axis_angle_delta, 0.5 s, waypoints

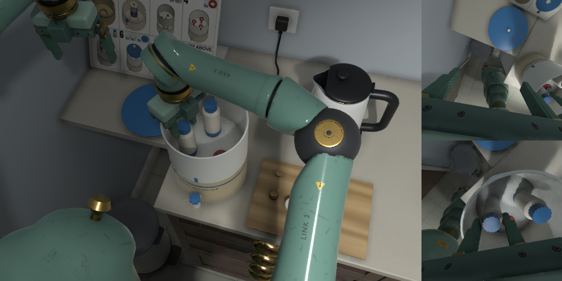R 475 -24 243, -1 0 -100, 81 -58 0, 39. L 560 189 353, 0 0 -100, 0 -100 0, 110. Camera 60 -184 919, 49 12 -86, 14 -99 -6

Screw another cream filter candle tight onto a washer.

right position: -0.1 0.0 0.0; rotation: 0.00 0.00 1.00 60.6
left position: 0.0 -0.1 0.0; rotation: 0.26 -0.78 0.57 0.1
